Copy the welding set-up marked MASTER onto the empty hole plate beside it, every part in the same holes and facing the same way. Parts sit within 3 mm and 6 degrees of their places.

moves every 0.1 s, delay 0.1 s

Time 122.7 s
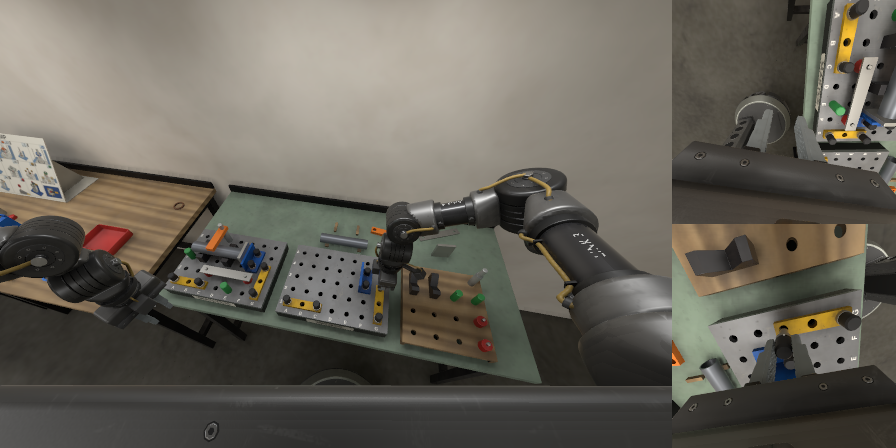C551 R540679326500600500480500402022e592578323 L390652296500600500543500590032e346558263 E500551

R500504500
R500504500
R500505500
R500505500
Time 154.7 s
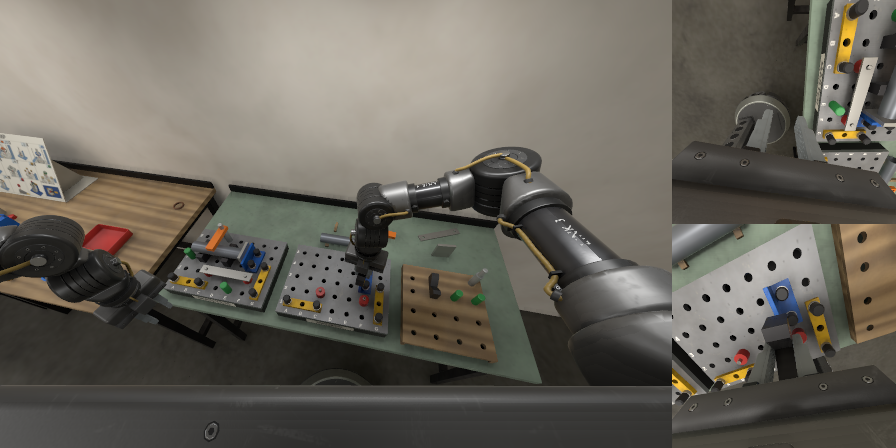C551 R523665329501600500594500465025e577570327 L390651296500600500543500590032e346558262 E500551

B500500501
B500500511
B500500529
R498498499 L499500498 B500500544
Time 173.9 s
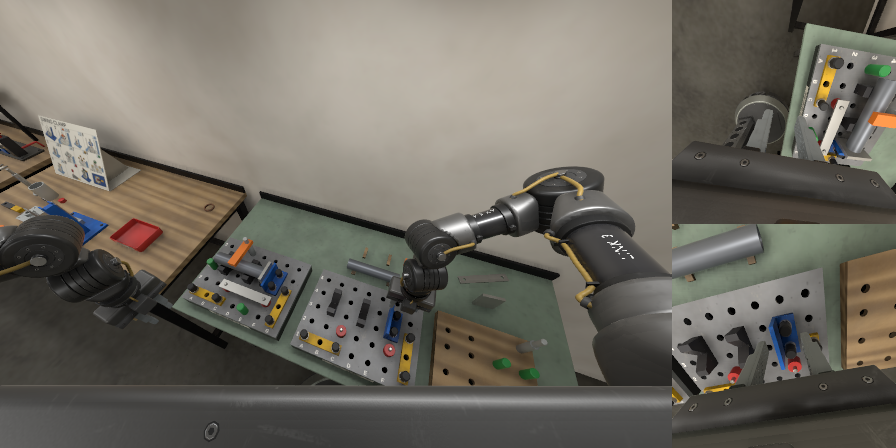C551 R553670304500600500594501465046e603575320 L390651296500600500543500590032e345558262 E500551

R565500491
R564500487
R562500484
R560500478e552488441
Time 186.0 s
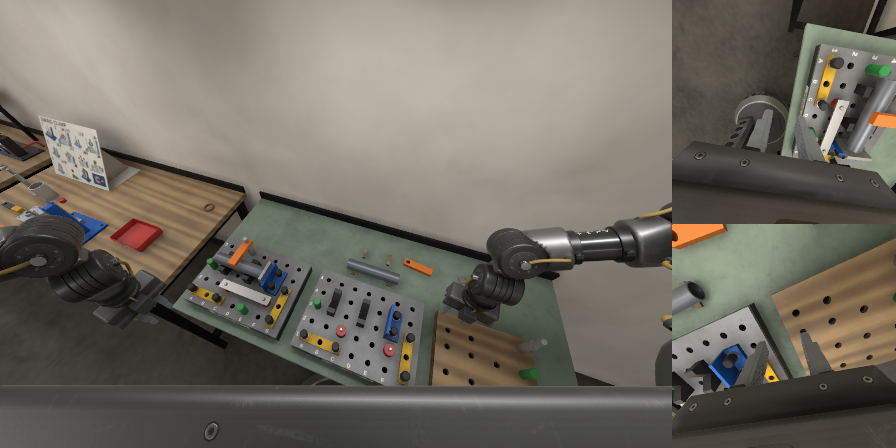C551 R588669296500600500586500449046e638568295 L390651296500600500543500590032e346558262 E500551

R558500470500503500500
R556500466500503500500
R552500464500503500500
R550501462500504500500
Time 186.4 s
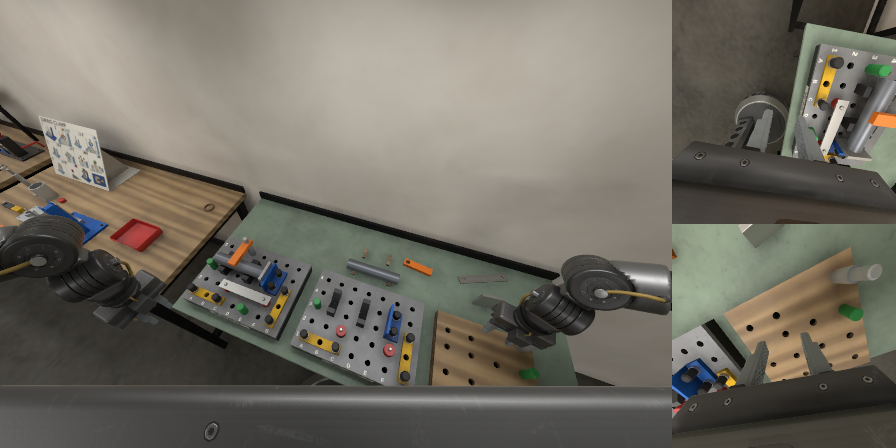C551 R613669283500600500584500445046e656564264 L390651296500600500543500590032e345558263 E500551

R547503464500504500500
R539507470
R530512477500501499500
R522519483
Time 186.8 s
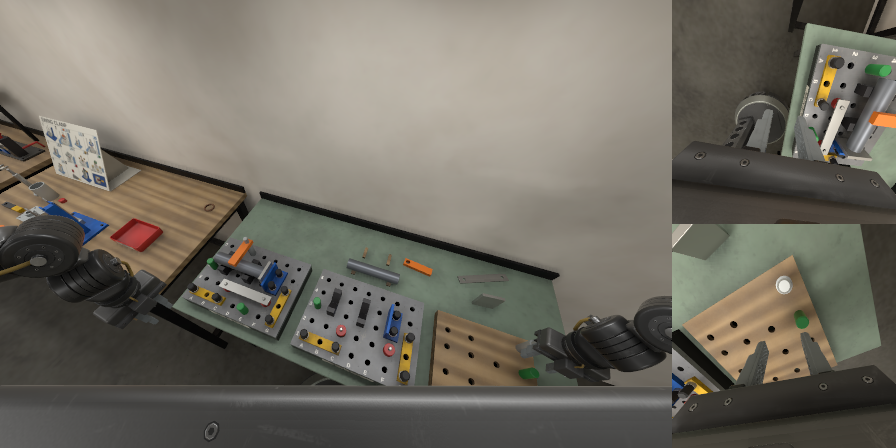C551 R631671269499600500581500442046e661559237 L390651296500600501543499590032e345558263 E500551

R516523489
R508521495
R502514499
R499507500
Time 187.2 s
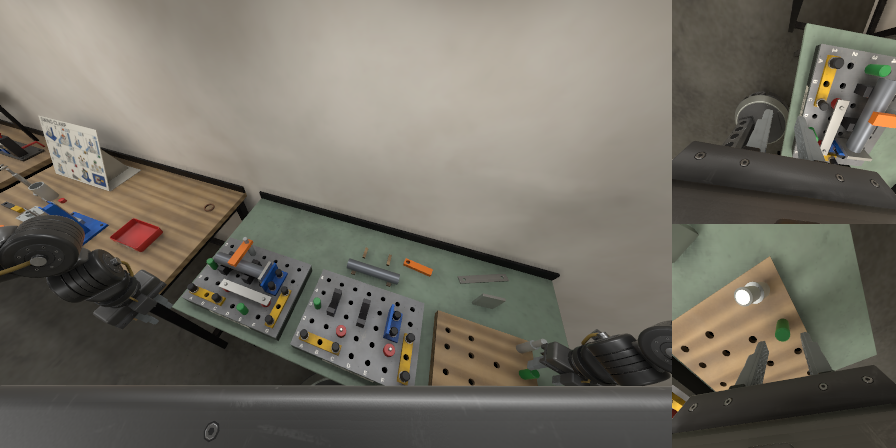C551 R637680264500600499581500442046e661559235 L390651296500600500543500590032e345558262 E500551

hold
hold
R500499500
hold
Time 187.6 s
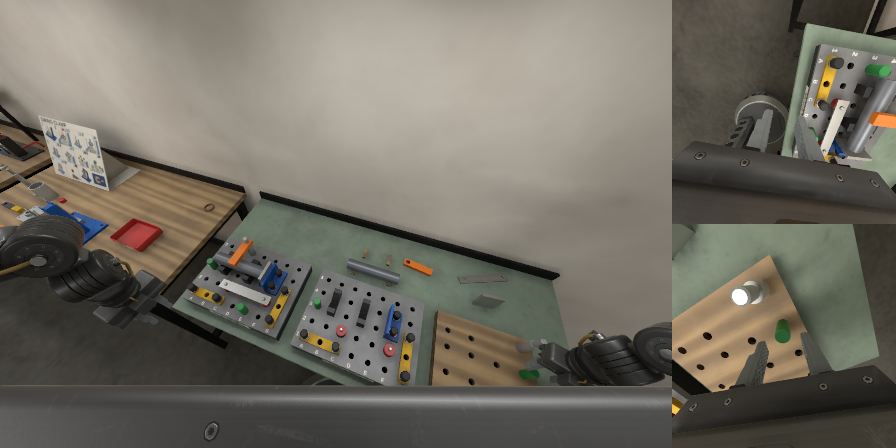C551 R637681264500600500581500442046e661560237 L390651296500600500543500590032e346558263 E500551

hold
R500505500
R500511501
R500517501
R500521502501500500500
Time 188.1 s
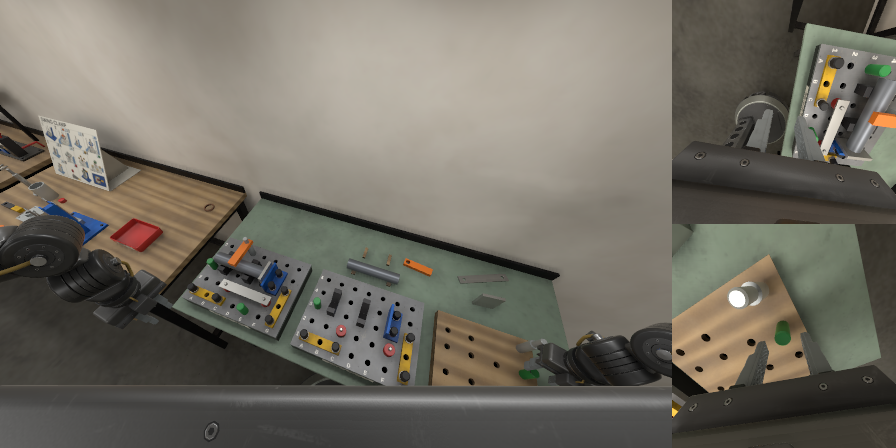C551 R637683265500600500581500442046e661561239 L390651296500600500543500590032e346558263 E500551

R500518502e497512510
R500511500e499507505
R500505499e499504503
hold
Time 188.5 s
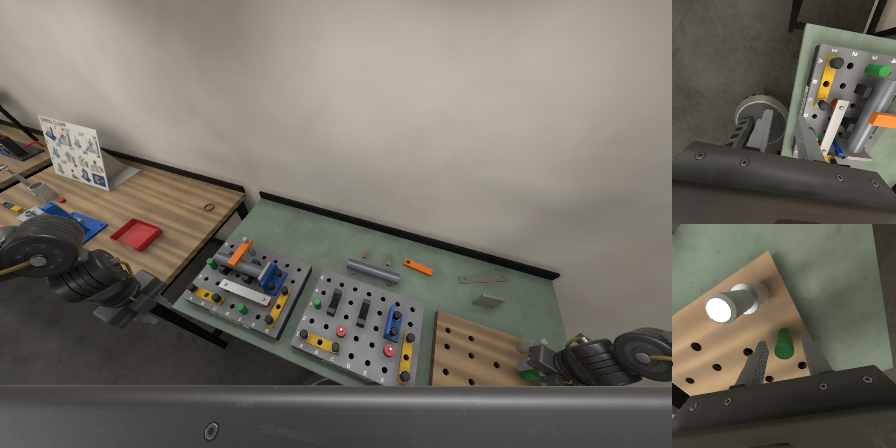C551 R637690265500600500581500442046e660566244 L390651296500600500543500590032e345558262 E500551

R500500500
R500500500500500501464
hold
hold
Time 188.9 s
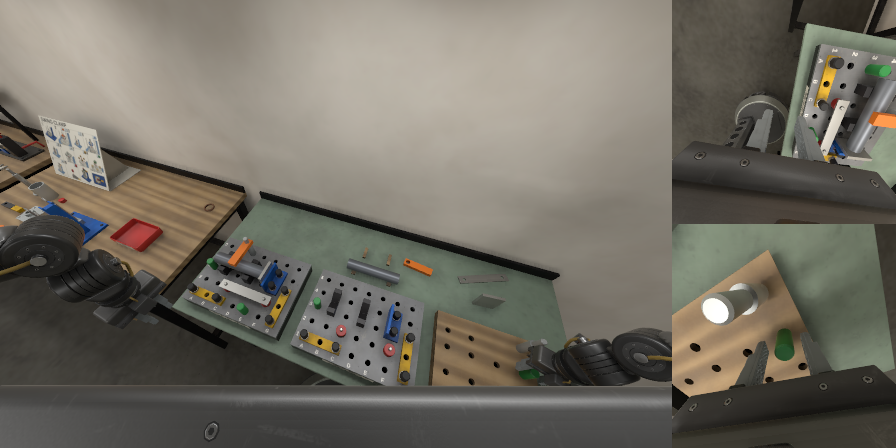C551 R637691265500600500581501442046e660566244 L390651296500600500543500590032e346558263 E500551

hold
hold
hold
hold
hold
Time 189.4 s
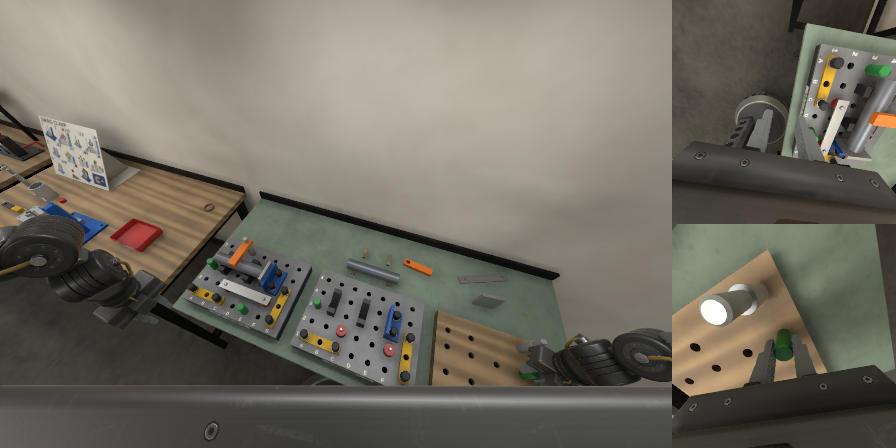C551 R637691265499600500581501442023e660566244 L390651296500600500543500590032e346558263 E500551

R500492500
R500482500
R499467500
R496455502
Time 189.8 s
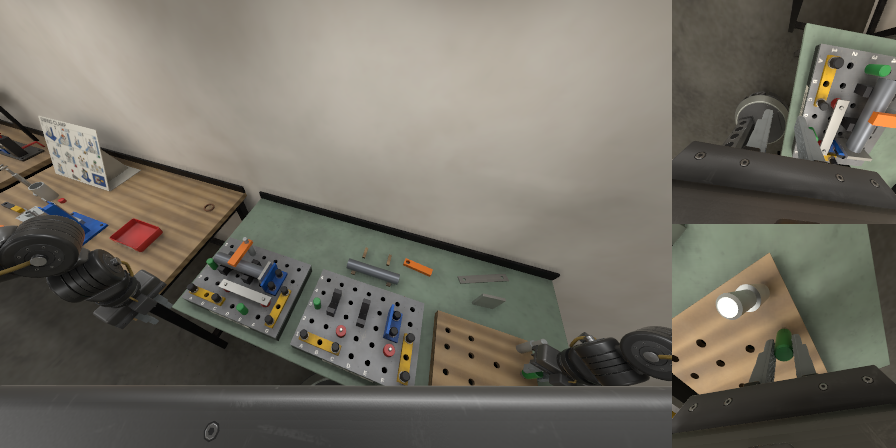C551 R636686265499600500581501442023e660564242 L390651296500600500543500590032e345558262 E500551

R487453507
R477458513
R464469522
R454480530
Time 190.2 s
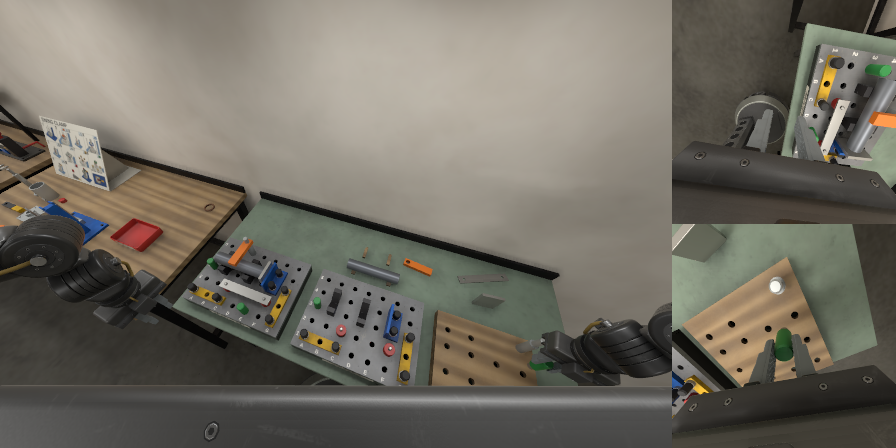C551 R630667270499600501581501441023e661557233 L390651296500600501543499590032e346558263 E500551

R448490534
R446496534e485521573
R445498533
R445498531
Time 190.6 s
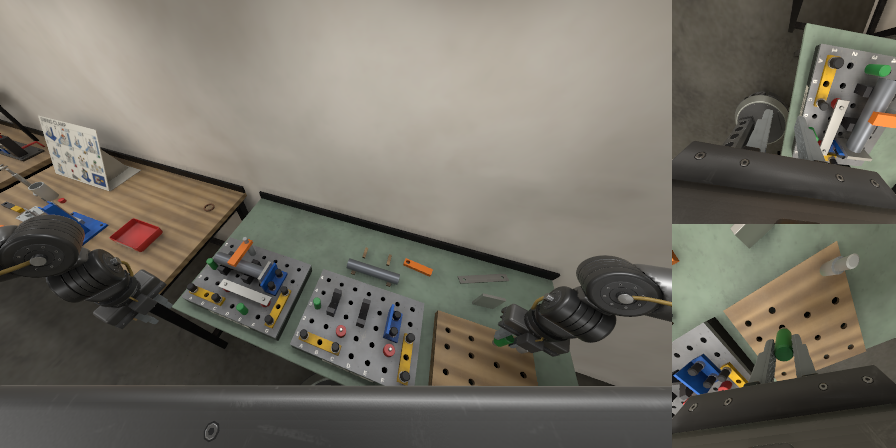C551 R607663283499600500581501442023e658564256 L390651296500600500543500590032e345558262 E500551

R444499527
R442499523e453512573
R440500517e444504573
R438499511e434499570
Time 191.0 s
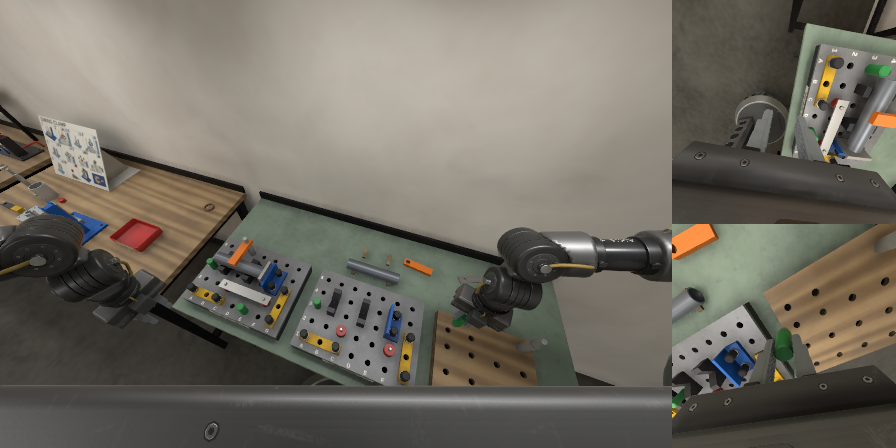C551 R583663295499600500581501442023e643571288 L390651296500600500543500590032e345558263 E500551

R438499501e427498562
R438499491e420498555
R441499480e412499546
R444499472e406503535
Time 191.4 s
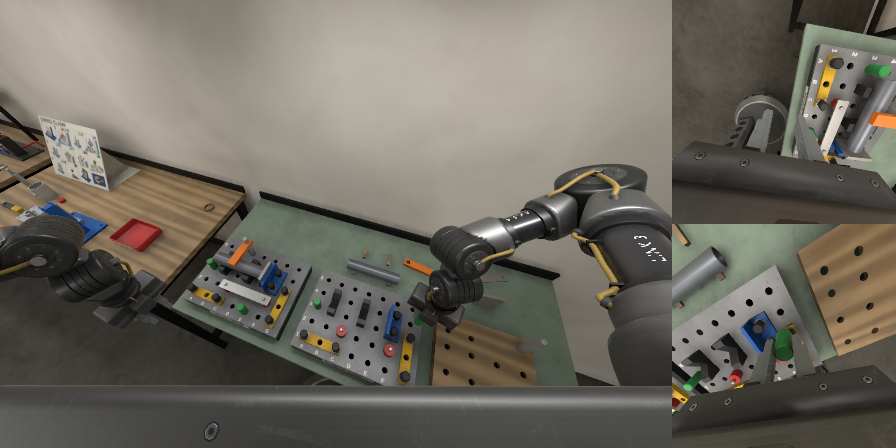C551 R557663294500600501581501442023e612571316 L390651296500600500543500590032e346558262 E500551

R448500467e401501525
R452503467e405504513
R461506471
R468509476
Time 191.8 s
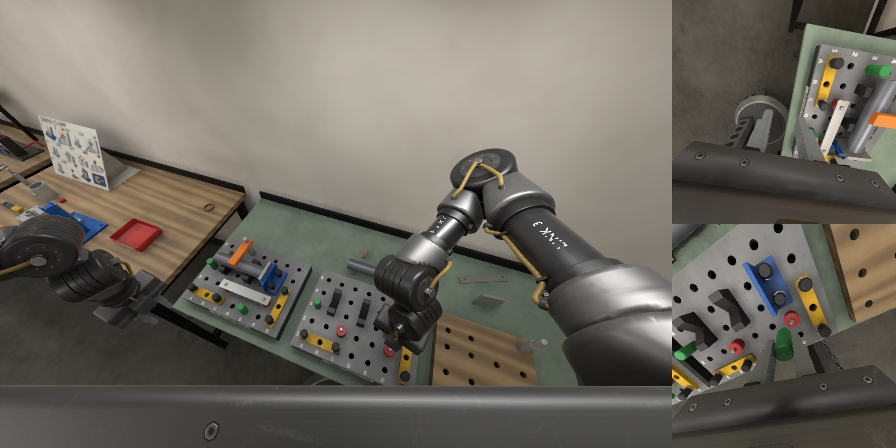C551 R535664281500600500581501442023e572572328 L390651296500600500543500590032e346558263 E500551

R477514482
R483518487
R489522492
R494524495
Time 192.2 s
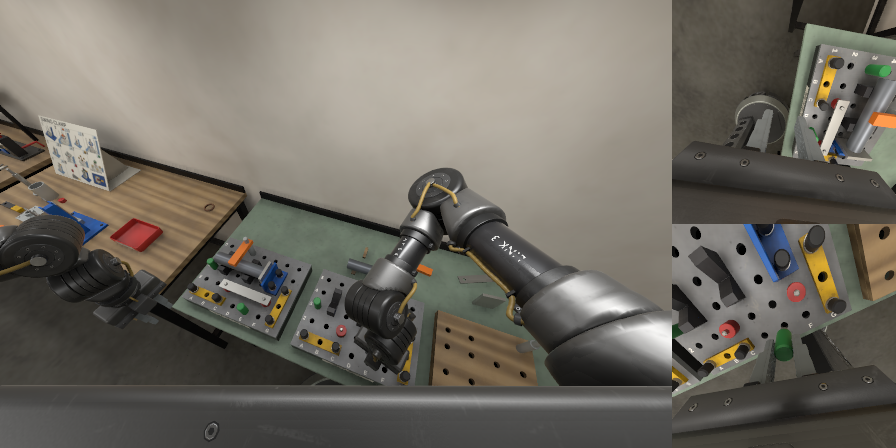C551 R526671274500600500581500442023e553580325 L390651296500600500543500590032e346558263 E500551

R497521498500500500500
R500515499
R500507500
R500502500
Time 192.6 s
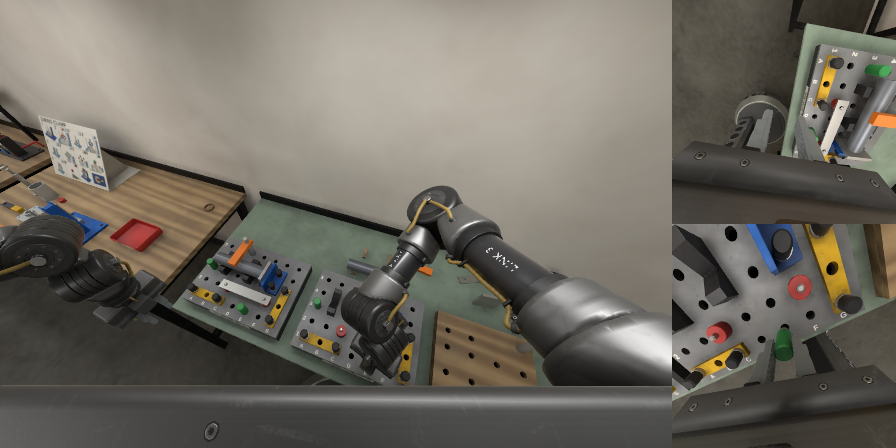C551 R525679273500600500581500441023e554589322 L390651296500600500543500590032e346558262 E500551

hold
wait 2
R501500500
R501503500
R501505499
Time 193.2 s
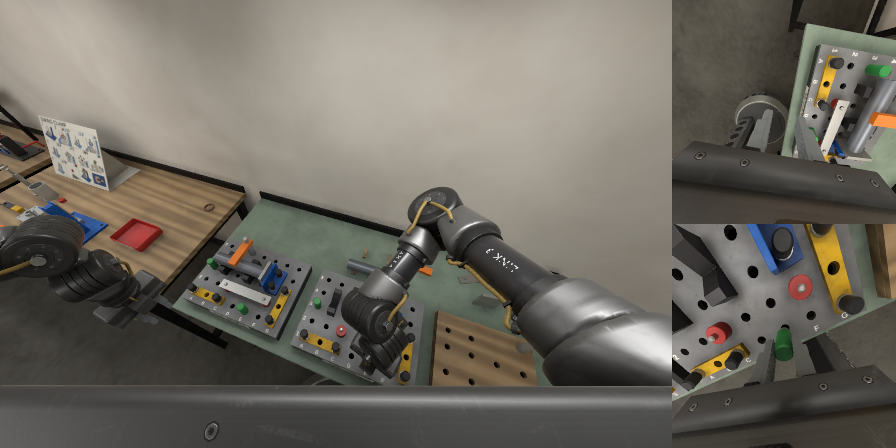C551 R525679273500600500581500442023e555589322 L390651296500600500543500590032e346558263 E500551

R500505499
R500504500
R500504500
R500504500
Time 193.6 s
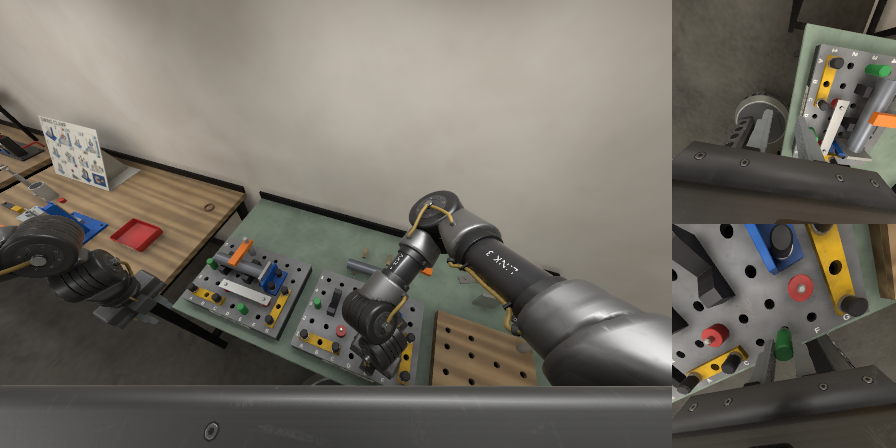C551 R525682273500600500581500442023e556591321 L390651296500600500543500590032e346558263 E500551

R500505500
R500505500500500500500
R500505500
R500504500
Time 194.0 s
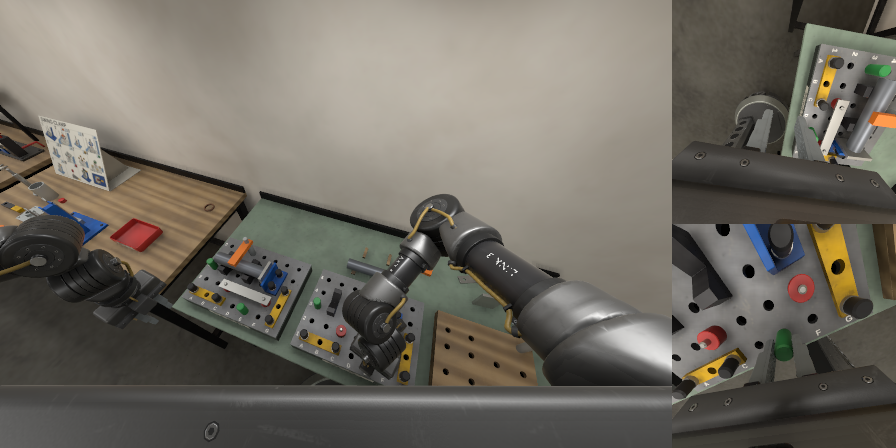C551 R525684273500600500581500442023e557593321 L390651296500600500543500590032e346558263 E500551

R500504500
R500505500
R500505500
R500503500
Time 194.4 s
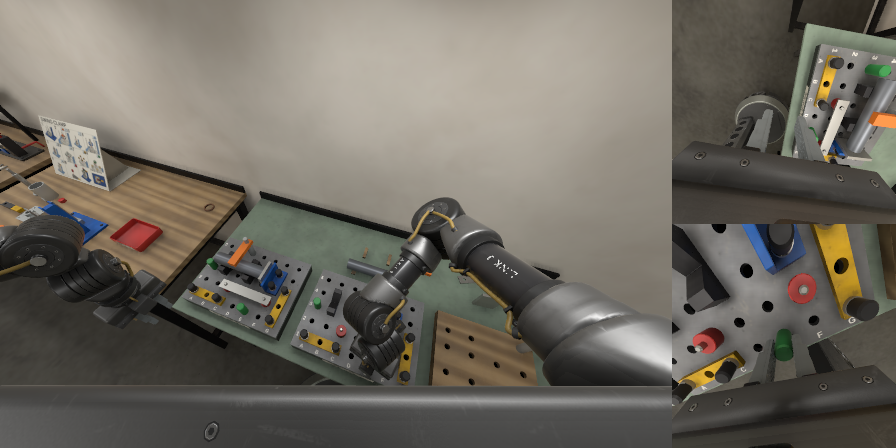C551 R525686273500600500581500441023e558595320 L390651296500600500543500590032e346558263 E500551

hold
hold
R500499500
hold
hold
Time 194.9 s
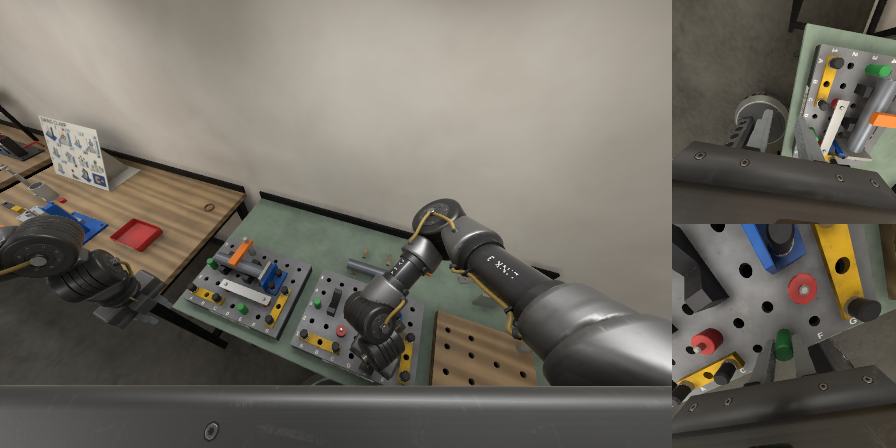C551 R525687273500600500581500442023e558595320 L390651296500600500543500590032e346558263 E500551

hold
R500501500500500500514
R500502500500500500511
hold
R500502500
R500501500
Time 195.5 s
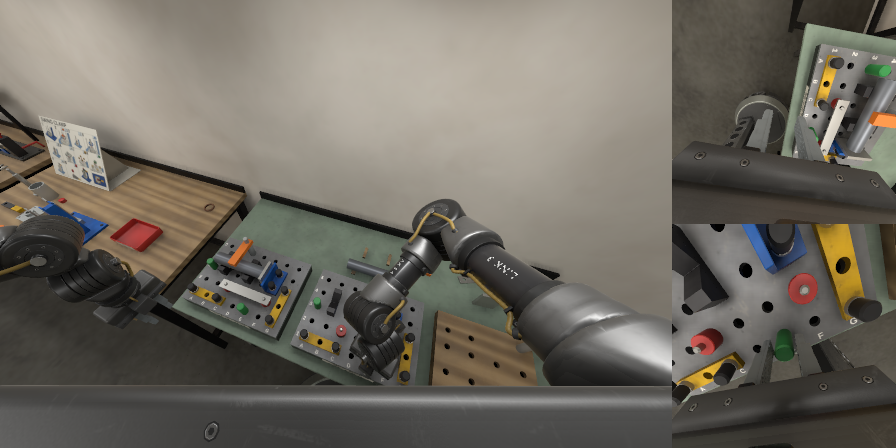C551 R525687273500600500581500442034e558595320 L390651296500600500543500590032e346558263 E500551

hold
hold
hold
R500497500
R500490500
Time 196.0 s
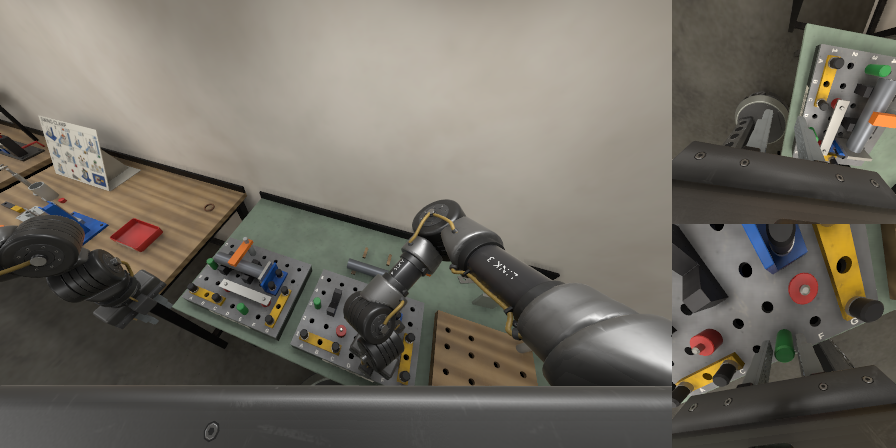C551 R525687273500600500581500441034e558596319 L390651296500600500543500590032e346558263 E500551

R500480500
R501469501
R506464505500500500512
R517467515
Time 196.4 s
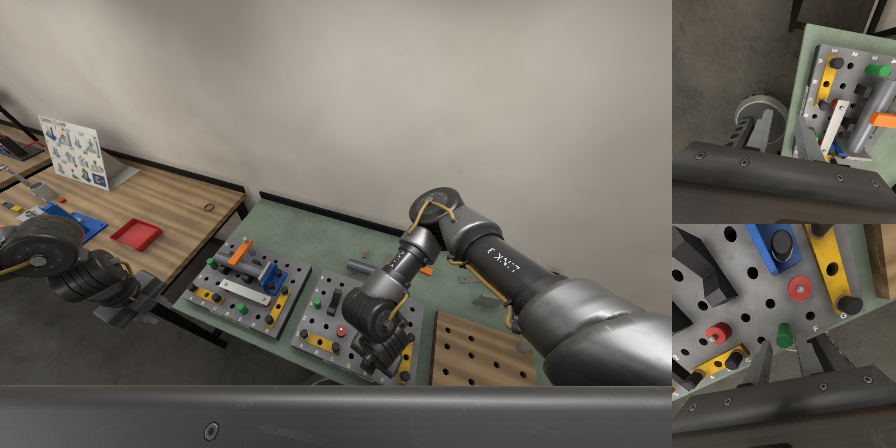C551 R525677273500600500581500442034e555589322 L390651296500600500543500590032e346558263 E500551

R529473525
R540482535
R547489539
R551492539e587475490
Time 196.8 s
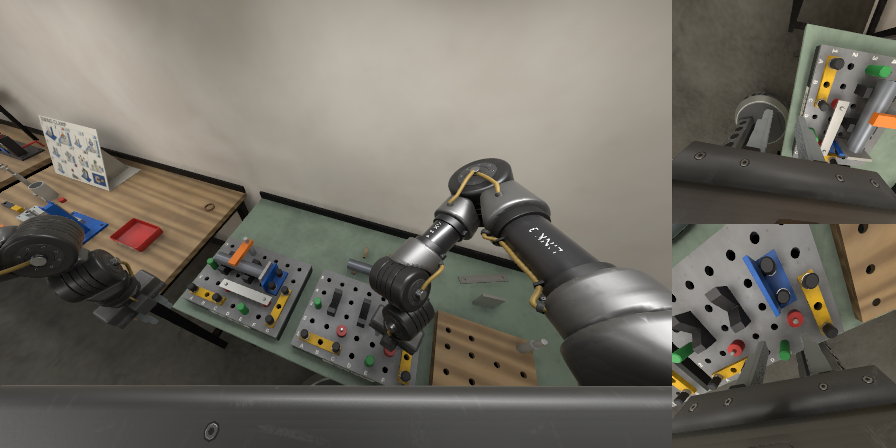C551 R539667285500600500581500442046e572576327 L390651296500600500543500590032e346558262 E500551

R553493533e583476481
R557493524
R560493514
R561494506
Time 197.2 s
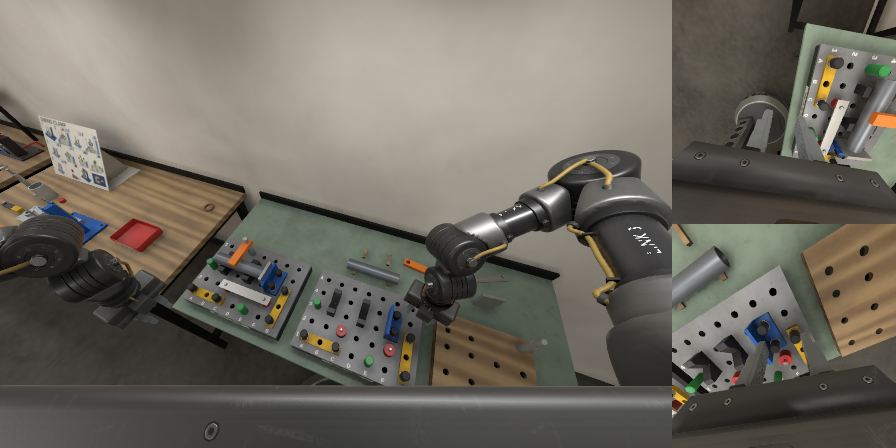C551 R562664297500600500581500441046e609566319 L390651296500600500543500590032e346558262 E500551

R564494499
R563494494e565493437
R563493489e557494430
R562493485
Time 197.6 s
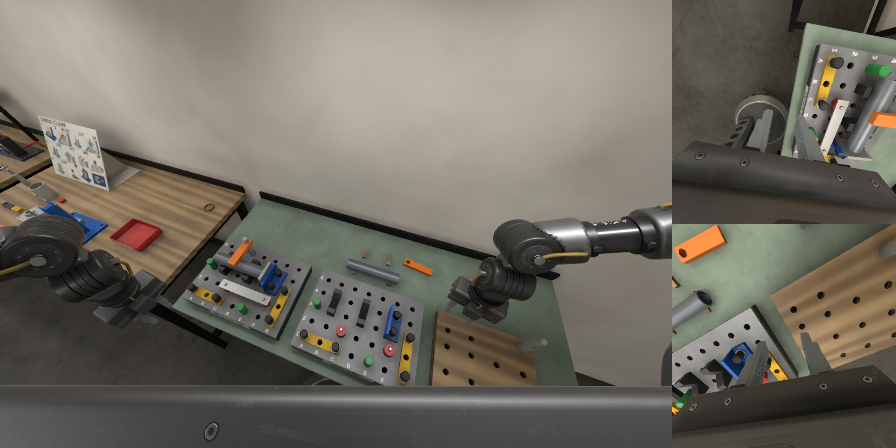C551 R589661297500600500581500442046e639562295 L390651296500600500543500590032e345558262 E500551

R561493484
R561494483
R560494483
R559495483
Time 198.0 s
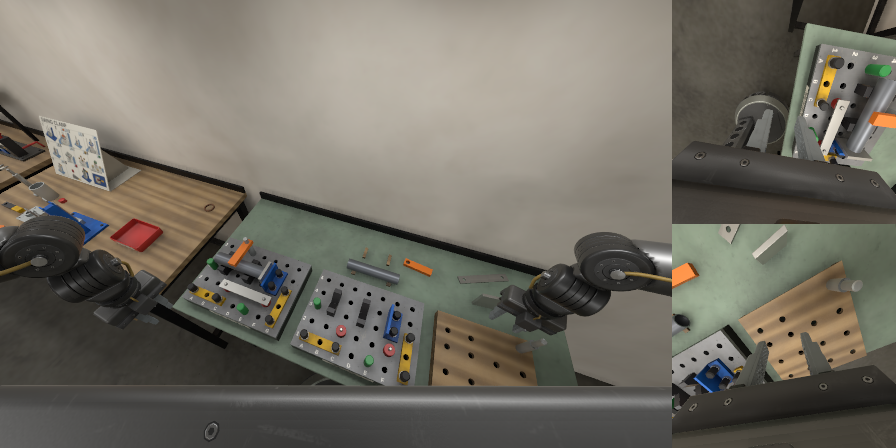C551 R615658290500600500581500441046e657559263 L390652296500600500543500590032e346558263 E500551

R553498484
R544502487
R535508490
R526516493
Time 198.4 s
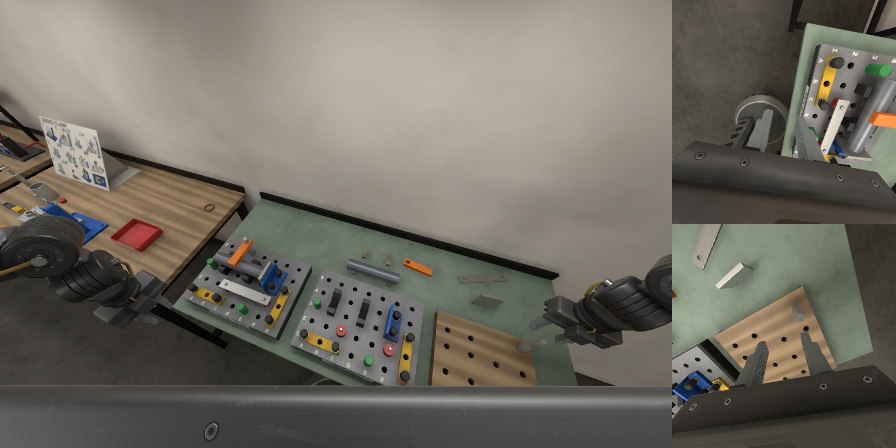C551 R636658283499600500581501442046e661558239 L390652296500600500543500590032e345558263 E500551

R518521495
R509519497
R503513499
R500506500
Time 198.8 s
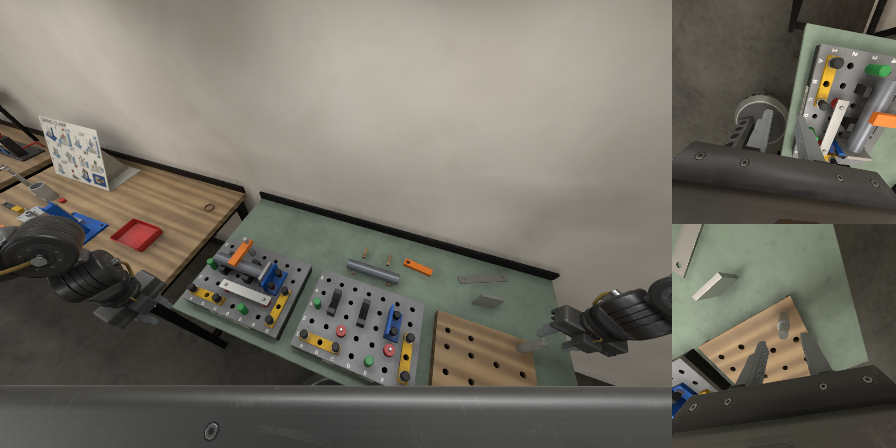C551 R643666281500600500581500442046e661558236 L390652296500600500543500590032e345558263 E500551

hold
hold
hold
hold
R500507501
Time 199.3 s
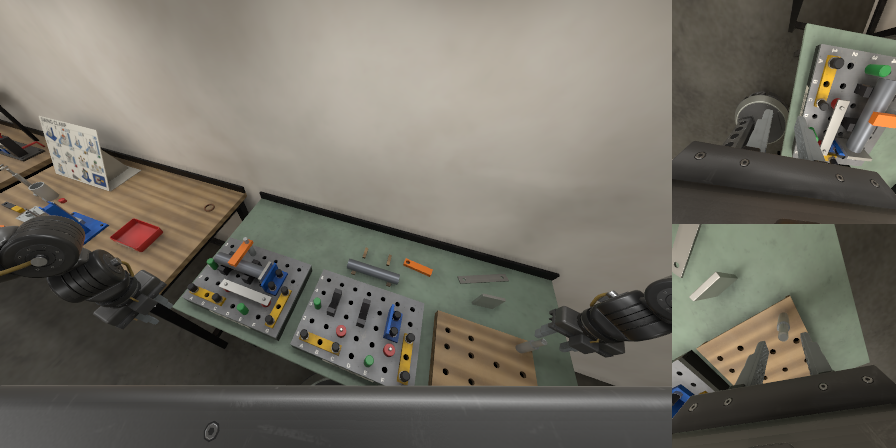C551 R643667281500600500581500442046e661558237 L390652296500600500543500590032e346558263 E500551

R500515501
R500523500
R500527500
R500529500
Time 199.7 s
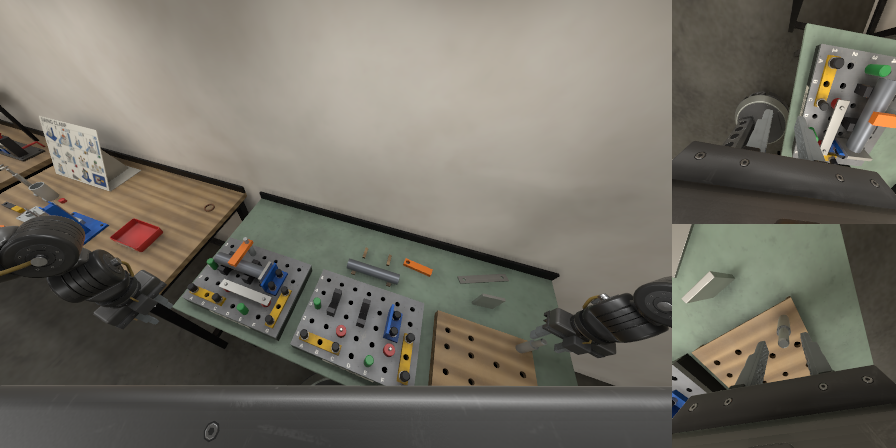C551 R643673282500600500581500442046e661560242 L390652296500600500543500590032e346558263 E500551

R500527501e496514516
R500522500
R500516499
R499508500
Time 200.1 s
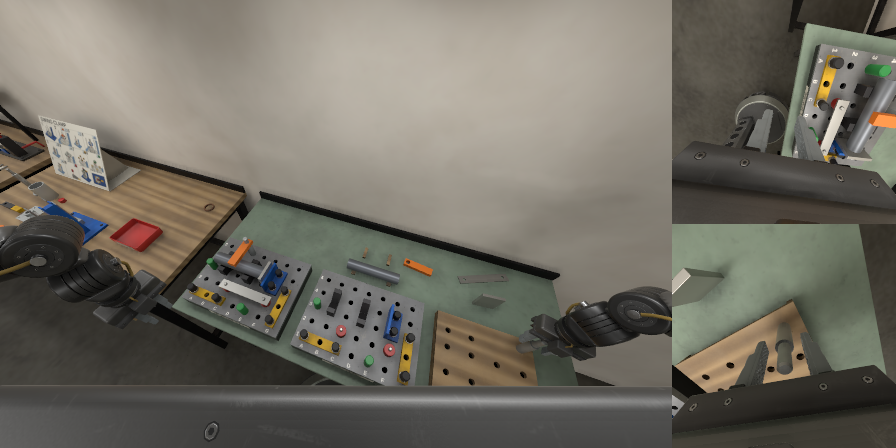C551 R643684281500600500581500442046e660564249 L390651296500600500543500590032e345558262 E500551

hold
hold
R500499500500500499464
hold
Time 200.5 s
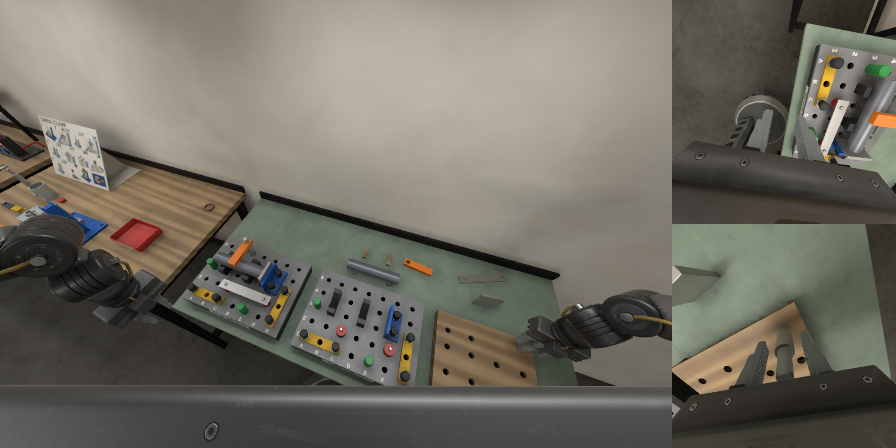C551 R643686282500600500581500442046e659565250 L390651296500600500543500590032e346558263 E500551

hold
hold
hold
hold
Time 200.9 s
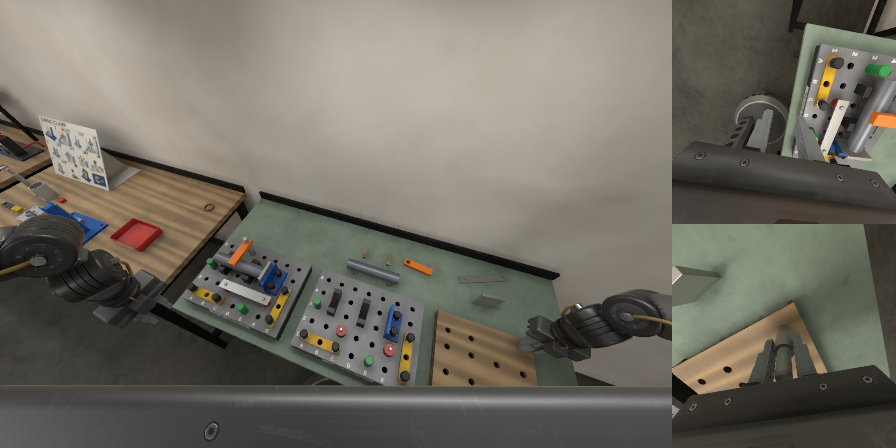C551 R643686282501600500581499442024e659565250 L390651296500600500543500590032e346558263 E500551

hold
hold
R500493500
R500483500
R498469501
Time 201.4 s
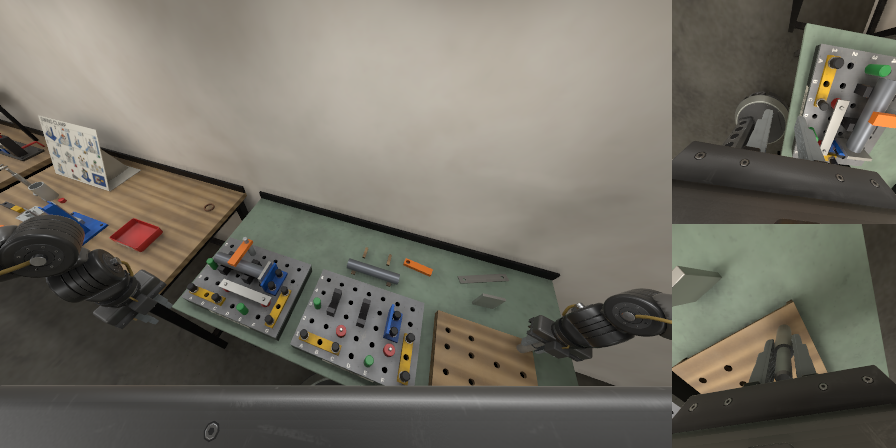C551 R643684281501600500581499442023e659565249 L390651296500600500543500590032e345558262 E500551

R493458502500500501500
R482458506
R470465511
R457477517
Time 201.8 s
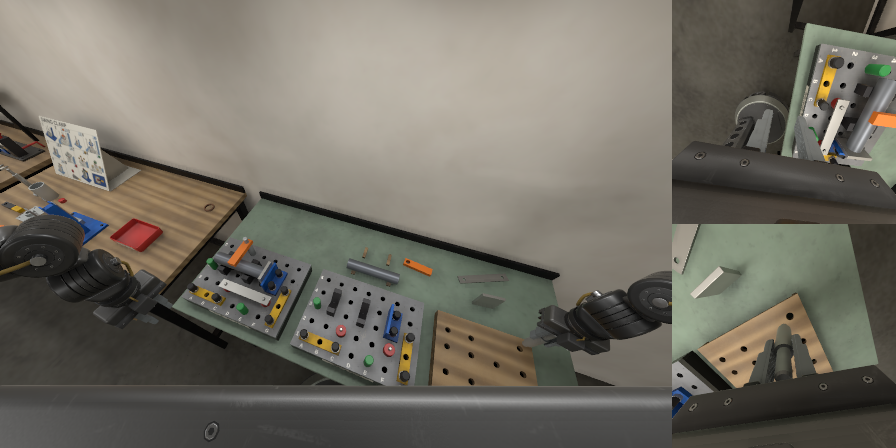C551 R638668284500600500581500441023e661560242 L390651296500600501543500590032e345558263 E500551

R447487521
R443495523500500500500e488510554
R442498523e482509562
R442499522e476511564
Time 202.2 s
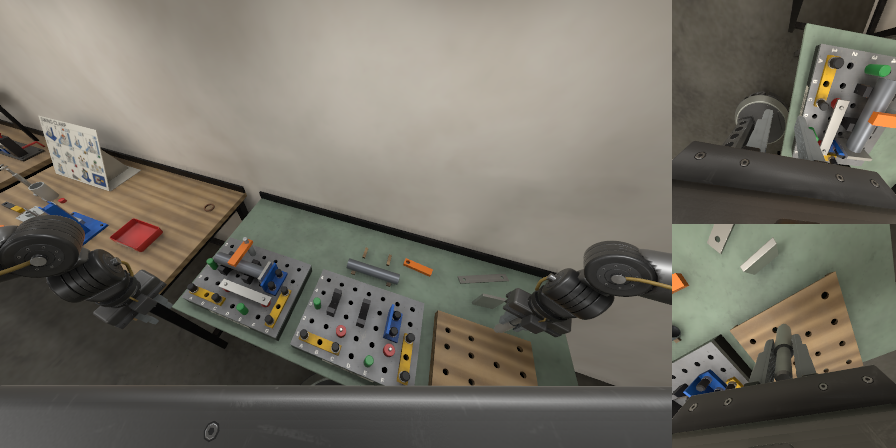C551 R615664292500600500581500441023e658562257 L390651296500600500543500590032e345558262 E500551

R441499521e469510566
R441499521
R442498521
R442499521
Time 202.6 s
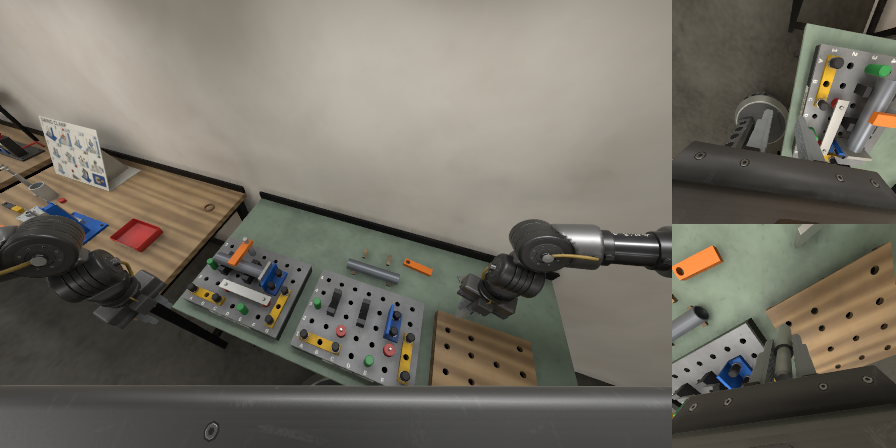C551 R591664302500600500581500442023e646567285 L390651296500600500543500590032e345558263 E500551

R442499521
R442499521
R441498521e441496545
R442498521e437489541
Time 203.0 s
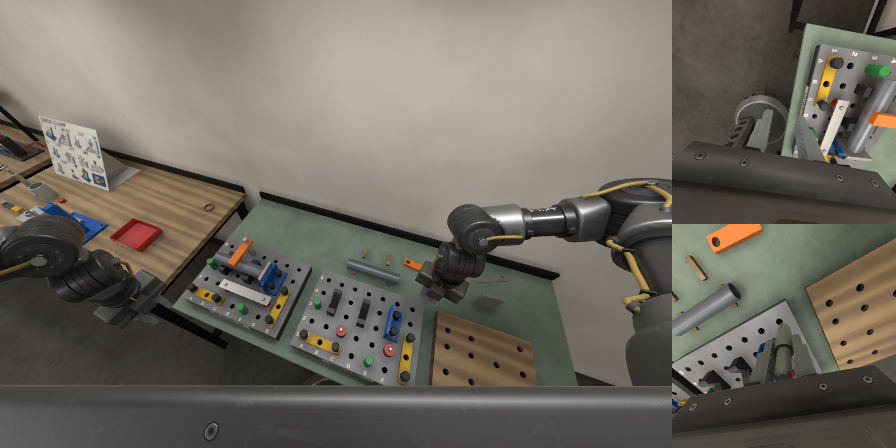C551 R566664311500600500581500441023e624571308 L390651296500600500543500590032e345558263 E500551

R443498522e440493532
R443499521e443499524
R445499520
R452501518
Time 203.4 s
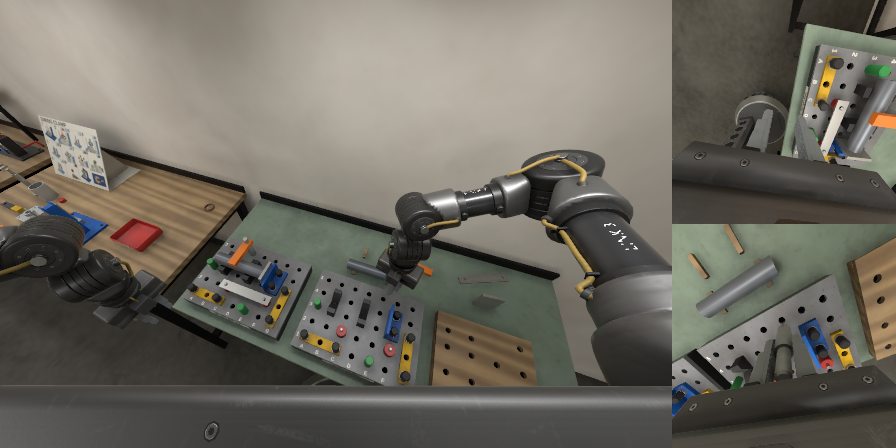C551 R541664320500600500581499441023e598568323 L390651296500600500543500590032e346558262 E500551

R460503515
R467506512
R474509509
R481515507
